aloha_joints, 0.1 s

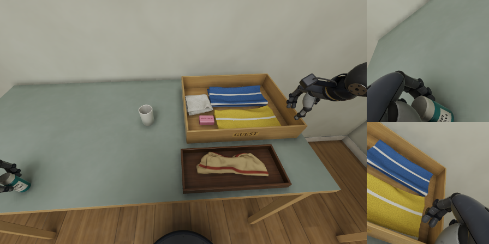R joints 81 80 -76 114 66 -67 45, 518 -387 194, 0 1 -100, 99 -12 0, 40, tips 15 20 124, 24 74 125, 7 75 125, -10 40 66, -21 39 59. L joints 79 117 -106 116 61 -31 34, 322 566 58, 0 0 -100, -95 -32 0, 28, tips 15 -25 124, 24 -69 126, 6 -68 125, -10 -40 63, -21 -39 57. Torso joints 708. Base. Head 0 49. Camera 128 0 577, 66 0 -75, 0 -100 0
[1.386, 2.044, -1.855, 2.028, 1.061, -0.538, 0.592, 0.30, 0.015, -0.025, 0.124, 0.024, -0.069, 0.126, 0.006, -0.068, 0.125, -0.010, -0.040, 0.063, -0.021, -0.039, 0.057, 1.413, 1.398, -1.329, 1.994, 1.150, -1.177, 0.779, 0.41, 0.015, 0.020, 0.124, 0.024, 0.074, 0.125, 0.007, 0.075, 0.125, -0.010, 0.040, 0.066, -0.021, 0.039, 0.059, 0.708, 0.000, 0.000, 0.000, -0.001, 0.850]

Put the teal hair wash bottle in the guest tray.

[1.382, 2.049, -1.844, 2.035, 1.069, -0.546, 0.587, 0.14, 0.016, -0.036, 0.122, 0.023, -0.062, 0.124, 0.006, -0.063, 0.123, -0.010, -0.040, 0.060, -0.020, -0.040, 0.055, 1.413, 1.399, -1.329, 1.994, 1.151, -1.177, 0.778, 0.42, 0.015, 0.020, 0.124, 0.024, 0.074, 0.125, 0.006, 0.074, 0.126, -0.010, 0.040, 0.066, -0.021, 0.039, 0.059, 0.708, 0.000, 0.000, 0.000, 0.000, 0.850]
